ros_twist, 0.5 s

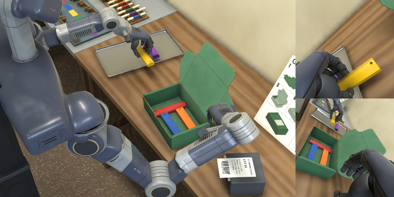R 492 -247 183, 10 24 -97, 36 90 26, 39, tips 15 20 124, 21 74 125, 4 74 126, -13 75 122, -27 77 110. L 564 298 90, 4 0 -100, -99 12 -4, 25, tips 15 -28 124, 21 -68 125, 4 -68 125, -13 -69 122, -27 -66 109. Base. Camera -173 -942 1259, 37 61 -70, 84 -54 -3

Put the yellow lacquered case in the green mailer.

right_twist: {linear: {x: 0.000, y: -0.001, z: 0.000}, angular: {x: 0.00, y: 0.00, z: 0.00}}
right_gripper: {position: 0.039}
right_thumb: {thumb_x: 0.000, thumb_y: 0.000, thumb_z: 0.000}
right_index: {index_x: 0.000, index_y: 0.000, index_z: 0.000}
right_middle: {middle_x: 0.000, middle_y: 0.000, middle_z: 0.000}
right_ring: {ring_x: 0.000, ring_y: 0.000, ring_z: 0.000}
right_little: {little_x: 0.000, little_y: 0.000, little_z: 0.000}
left_twist: {linear: {x: -0.057, y: -0.150, z: 0.031}, angular: {x: 0.00, y: -0.01, z: -0.01}}
left_gripper: {position: 0.010}
left_thumb: {thumb_x: 0.000, thumb_y: 0.000, thumb_z: 0.000}
left_index: {index_x: 0.000, index_y: 0.000, index_z: 0.000}
left_middle: {middle_x: 0.000, middle_y: 0.000, middle_z: 0.000}
left_ring: {ring_x: 0.000, ring_y: 0.000, ring_z: 0.000}
left_little: {little_x: 0.000, little_y: 0.000, little_z: 0.000}
cmd_vel: {linear: {x: 0.000, y: 0.000}, angular: {z: 0.000}}
